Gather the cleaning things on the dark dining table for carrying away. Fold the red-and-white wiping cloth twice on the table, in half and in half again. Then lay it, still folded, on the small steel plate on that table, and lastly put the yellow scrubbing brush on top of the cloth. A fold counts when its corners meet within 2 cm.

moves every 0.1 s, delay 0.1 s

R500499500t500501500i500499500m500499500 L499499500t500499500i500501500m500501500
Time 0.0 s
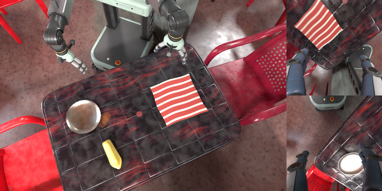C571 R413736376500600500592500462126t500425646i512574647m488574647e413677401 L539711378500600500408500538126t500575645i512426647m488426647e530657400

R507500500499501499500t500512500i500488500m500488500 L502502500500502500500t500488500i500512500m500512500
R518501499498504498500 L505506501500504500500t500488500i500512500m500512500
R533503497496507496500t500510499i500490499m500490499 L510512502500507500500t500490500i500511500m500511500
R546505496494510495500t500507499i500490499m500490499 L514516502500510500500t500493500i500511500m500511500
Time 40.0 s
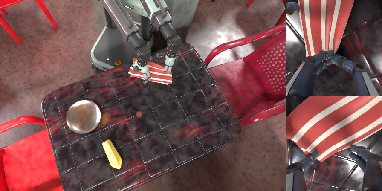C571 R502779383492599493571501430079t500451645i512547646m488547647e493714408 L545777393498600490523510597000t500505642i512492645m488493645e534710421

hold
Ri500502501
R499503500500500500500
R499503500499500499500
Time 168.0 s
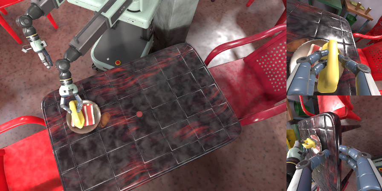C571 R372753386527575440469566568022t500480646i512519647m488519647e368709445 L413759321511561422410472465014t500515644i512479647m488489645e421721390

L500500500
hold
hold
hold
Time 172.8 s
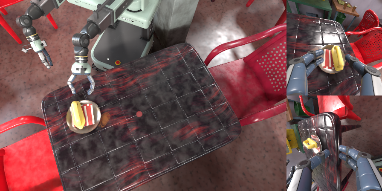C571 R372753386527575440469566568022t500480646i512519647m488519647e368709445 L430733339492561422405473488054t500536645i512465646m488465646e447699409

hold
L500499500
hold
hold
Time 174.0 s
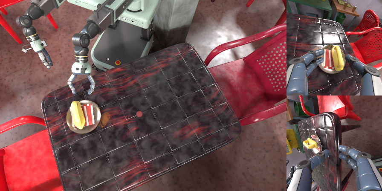C571 R372753386527575440469566568022t500480646i512519647m488519647e368709445 L430733339493561421405473488054t500536645i512465646m488465646e447699409

hold
hold
hold
hold
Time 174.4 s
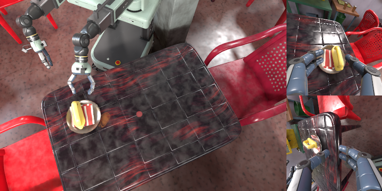C571 R372753386527575440469566568022t500480646i512519647m488519647e368709445 L430733339493561421405473488054t500536645i512465646m488465646e447699409

done
